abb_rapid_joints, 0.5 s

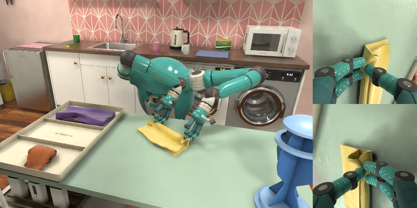R joints 156 14 -97 106 -88 99 151, 411 69 834, 58 -36 -73, -62 38 -69, 0, tips 0 -8 144, 12 6 145, -12 7 145. L joints 114 109 -82 133 -100 38 29, 526 247 837, 58 -37 -72, 61 -39 69, 0, tips 0 7 143, 12 -7 145, -12 -9 146. Torso joints 280. Base. Camera 1433 367 1408, -88 -26 -41, -29 96 1
T_ROB_R: MoveAbsJ [156.1,13.8,-96.6,105.8,-87.8,98.6,150.6], vmax, fine, tool0;
T_ROB_R: g_MoveTo 0.0;
T_ROB_R: Set_thumb [0.0,-8.1,143.8];
T_ROB_R: Set_index [11.5,6.3,144.8];
T_ROB_R: Set_middle [-11.5,7.5,145.1];
T_ROB_L: MoveAbsJ [114.5,109.1,-81.6,133.2,-100.2,38.1,28.6], vmax, fine, tool0;
T_ROB_L: g_MoveTo 0.0;
T_ROB_L: Set_thumb [0.0,7.3,142.8];
T_ROB_L: Set_index [11.5,-6.8,144.6];
T_ROB_L: Set_middle [-11.5,-8.6,145.6];
Set_torso [279.5];
Set_base [0.0,0.0,0.0];

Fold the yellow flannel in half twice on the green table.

T_ROB_R: MoveAbsJ [156.1,13.4,-96.5,105.7,-87.7,98.7,151.0], vmax, fine, tool0;
T_ROB_R: Set_thumb [0.0,13.4,131.3];
T_ROB_R: Set_index [11.5,-8.5,137.2];
T_ROB_R: Set_middle [-11.5,-8.9,136.4];
T_ROB_L: MoveAbsJ [114.1,109.6,-81.8,133.6,-100.5,37.6,28.5], vmax, fine, tool0;
T_ROB_L: Set_thumb [0.0,-11.5,132.4];
T_ROB_L: Set_index [11.5,7.8,137.4];
T_ROB_L: Set_middle [-11.5,8.3,137.2];
Set_base [-0.1,-0.1,0.0];
